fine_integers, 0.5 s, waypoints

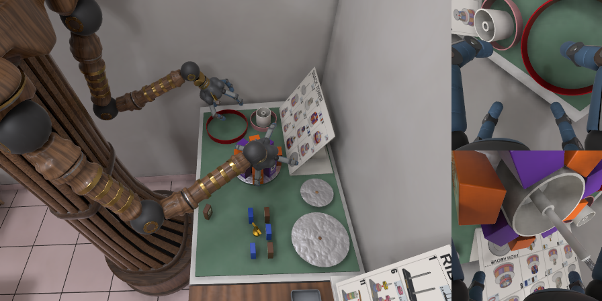R 675 82 120, 19 55 -81, 32 75 58, 195, tips 0 -131 164, 131 0 165, 0 131 165, -131 0 165. L 506 382 151, 48 16 -86, -29 -90 -33, 136, tips 0 78 178, 78 0 179, 0 -78 179, -78 0 179. Base. Camera 602 -698 1195, -8 60 -79, 100 0 -9
67521,8235,12042,5612,28550,9254,19540,0,-13114,16401,13125,-27,16511,31,13135,16507,-13076,-3,16497,50628,38198,15060,-27584,5322,-6582,13622,0,7786,17834,7833,-9,17870,26,-7795,17900,-7838,-23,17884,0,0,0

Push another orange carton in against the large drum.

67666,9732,12030,5584,28535,9229,19540,0,-13107,16405,13110,-104,16520,38,13130,16514,-13141,-3,16453,50655,38198,15042,-27591,5322,-6584,13668,0,7792,17832,7792,-9,17871,26,-7818,17900,-7807,-23,17884,9,9,2
